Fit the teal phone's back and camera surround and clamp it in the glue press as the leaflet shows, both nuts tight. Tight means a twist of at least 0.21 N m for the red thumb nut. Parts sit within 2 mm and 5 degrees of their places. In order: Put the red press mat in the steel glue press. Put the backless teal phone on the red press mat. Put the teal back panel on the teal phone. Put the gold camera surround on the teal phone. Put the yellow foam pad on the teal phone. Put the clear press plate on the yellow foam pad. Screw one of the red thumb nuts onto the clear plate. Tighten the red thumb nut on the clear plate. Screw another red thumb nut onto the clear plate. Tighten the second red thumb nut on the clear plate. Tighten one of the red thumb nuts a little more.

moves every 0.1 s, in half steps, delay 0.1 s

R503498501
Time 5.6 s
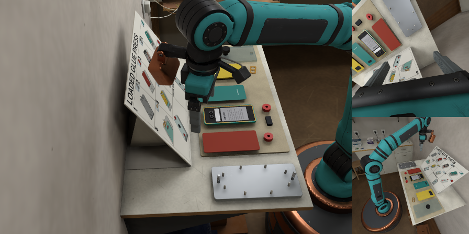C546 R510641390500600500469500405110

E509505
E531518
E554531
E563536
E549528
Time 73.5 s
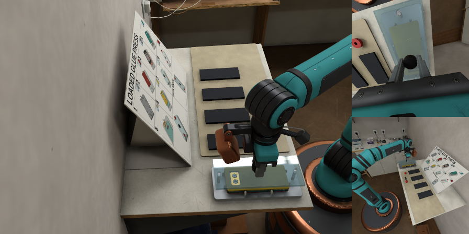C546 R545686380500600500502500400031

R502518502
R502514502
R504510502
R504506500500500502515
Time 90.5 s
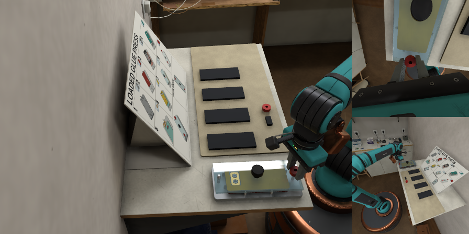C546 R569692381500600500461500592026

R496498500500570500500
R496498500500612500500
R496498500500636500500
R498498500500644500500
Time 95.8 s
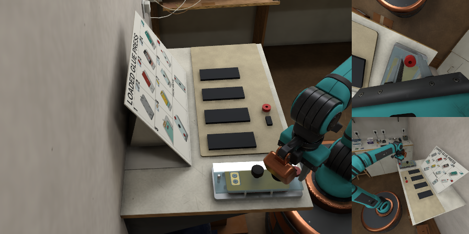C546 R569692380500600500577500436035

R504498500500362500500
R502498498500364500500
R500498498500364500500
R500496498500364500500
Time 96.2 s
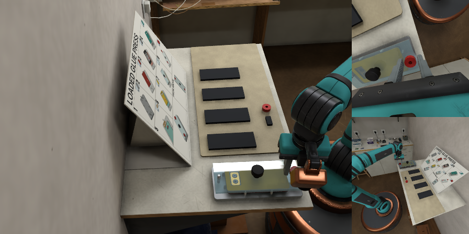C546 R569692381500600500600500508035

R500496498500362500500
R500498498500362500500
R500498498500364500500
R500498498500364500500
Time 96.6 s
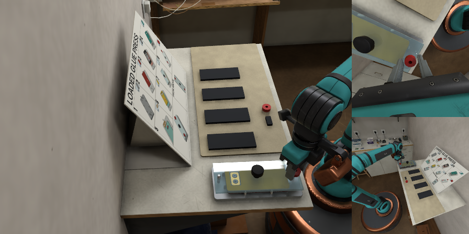C546 R569692381500600500565501576035

R498498498498364500500
R498498498498366500500
R498498498498376500500
R498498498500394500500
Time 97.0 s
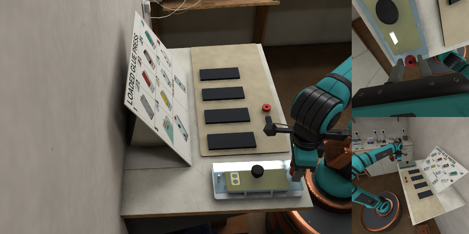C546 R569692381500600500495500600035

R498498500500422498500
R498498500500450498500
hold
R498498500500490500500
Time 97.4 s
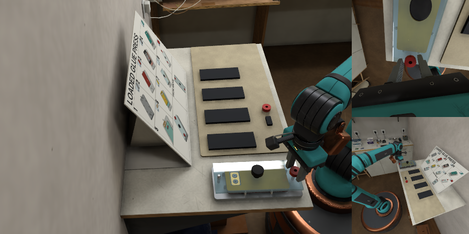C546 R569692381500600500459500591035

hold
R498498500500500500483
R496498500500500500500
hold
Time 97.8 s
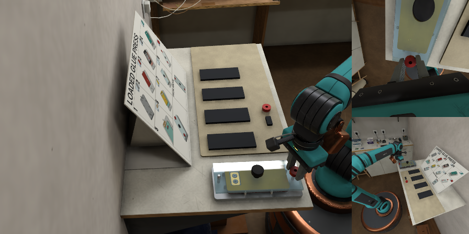C546 R569692381500600500458500591026

hold
R496498500500508500500
R496498500500544500500
R496498500500586500500
R496498500500618500500
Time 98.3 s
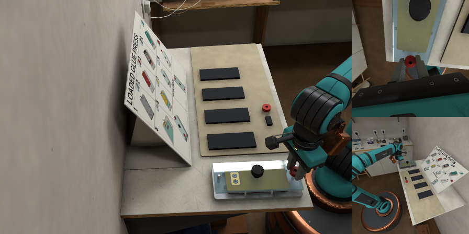C546 R569692381500600500476500597026

R496498500500632500500
R496498500500636500500
R496498498500638500490
R498498498500638500500
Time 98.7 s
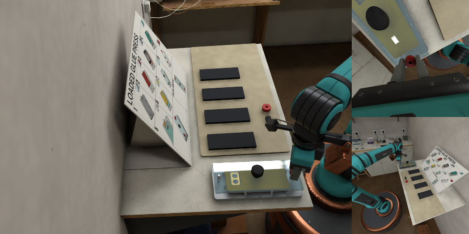C546 R569692381500600500549500587026

R498498498500638500500
R498498498500638500500
R498498498500638500500
R498498498500638500500
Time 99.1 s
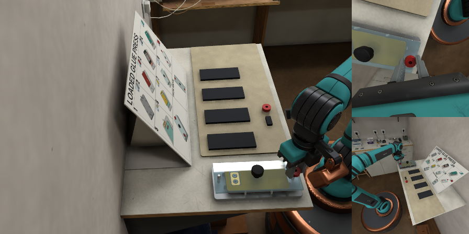C546 R569692381500600500596500527026

R500498498500638502500
R500498498500638502500
R500498498500636502500
R500498498500636502500
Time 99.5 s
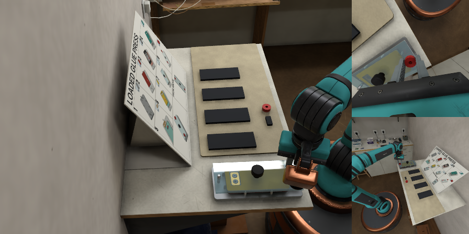C546 R569692381500600500587500451026

R500498498500636502500
R502498498500638500500
R502498498500638500500
R502498500500638500500
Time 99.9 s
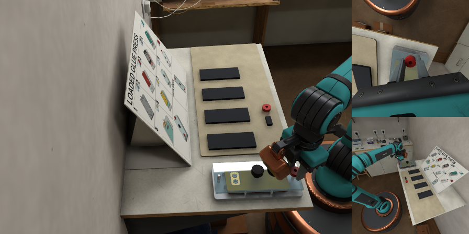C546 R569692381500600500528500404026

R502498500500636502500
R502498500500636502500
R502498500498636500500
R502498502498638500500
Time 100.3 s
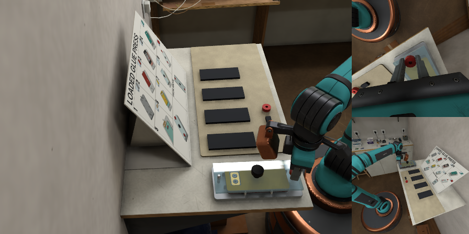C546 R569692381500600500452500412026

R502498502498638500500
R500498502500638500500
R500498502500638500500
R500498502500636500500
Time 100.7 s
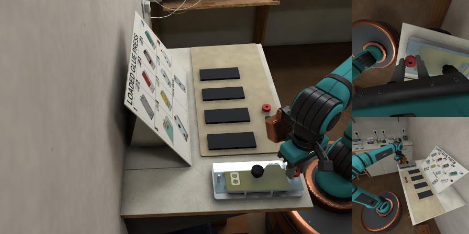C546 R569692380500600500404500472026

R500498502500634500500
R498498502500622500500
R498498502500606500500
R498498502500578500500
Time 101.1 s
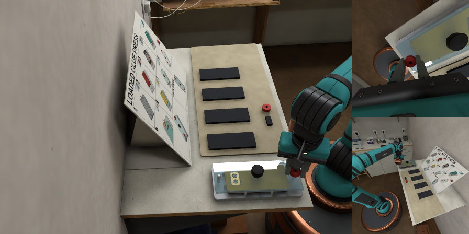C546 R569692380500600500409500541026

R498498502500550500515
R498498502500526500509
hold
hold
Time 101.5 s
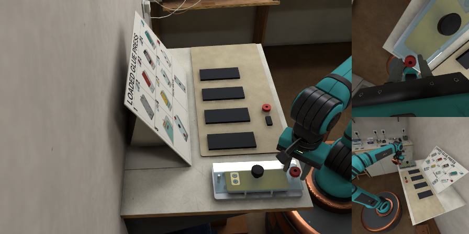C546 R569692381500600500420500561035

hold
hold
R498496502500454500500
R498496502500408500500
R498498502500370500500
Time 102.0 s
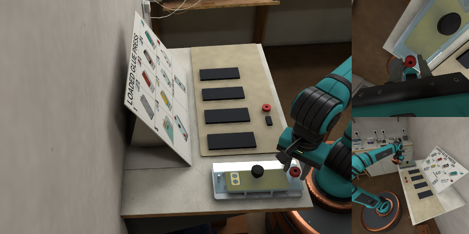C546 R569692380500600500414500551035

R498498502498358500500
R498498502498356500500
R498498502498354500500
R498498502500354500500
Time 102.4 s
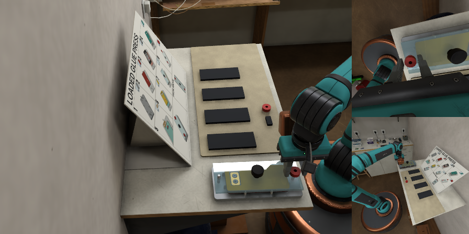C546 R569692380500600500403500475035

R500498502500354500500
R500498502500354500500
R502498502500354500500
R502498502500354500500
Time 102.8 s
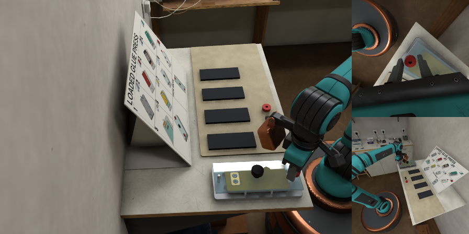C546 R569692381500600500453500412035

R502498502500356500500
R502498502498356500500
R502498502498356500500
R502498500500354502500
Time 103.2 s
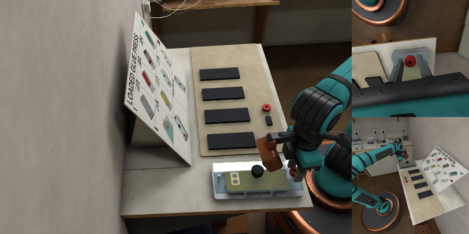C546 R569692381500600500533500406035

R502498500500354502500
R502498498500354500500
R502496498500354500500
R502496498500354500500
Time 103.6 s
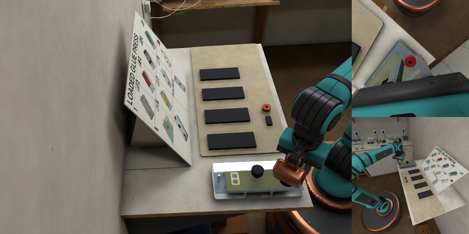C546 R569692381500600500592500461035

R502498498500354500500
R502498498500354500500
R500498498500356500500
R500498498500356500500
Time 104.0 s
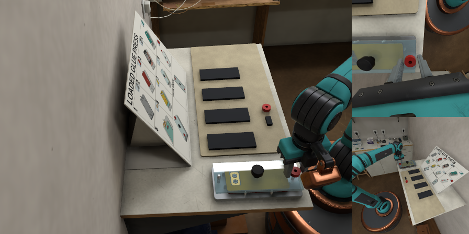C546 R569692381500600500591500542035

R500498498500358500500
R500498498500372500500
R498498498500390500500
R498498498500422500500
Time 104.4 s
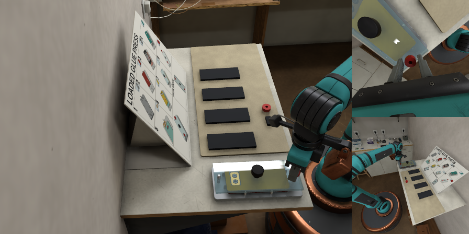C546 R569692381500600499535501594035

R498498498498450500500
R498498498498474500500
hold
hold
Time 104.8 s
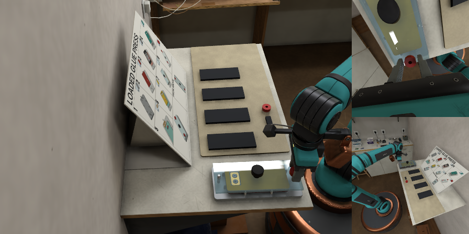C546 R569692381500600500507500600035

R498498500500500500483
hold
hold
hold
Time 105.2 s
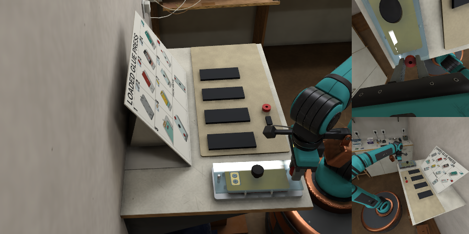C546 R569692381500600500506500600026

R498498500500508498500
R498498500500546498500
R498498500500588500500
R498498500502622500500
R498498498502636500500
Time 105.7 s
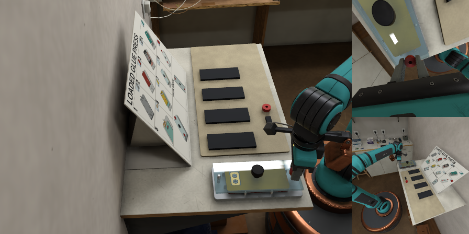C546 R569692381500600500534500594026

R498498498502640500500
R498498498502642500500
R498498498502642500500
R498498498502642500500
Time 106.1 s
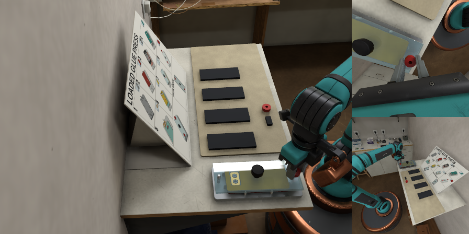C546 R569692381500600500591500541026

R500498498502642500500
R500498498500642500500
R500498498500642500500
R500498498500642500500
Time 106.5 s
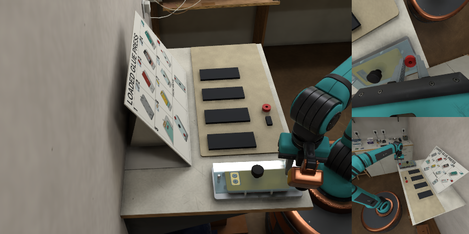C546 R569692381500600500593500463026

R502498498500642500500
R502498498500642500500
R502498498500642500500
R502498500500642500500
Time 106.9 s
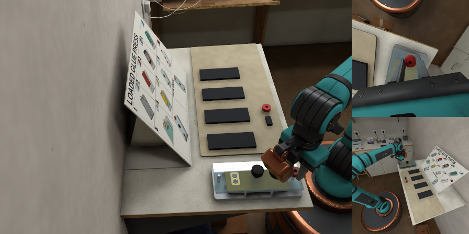C546 R569692381500600500537500407026

R502498500500644500500
R502498500500644500500
R502498500500642500500
R502498502500642500500
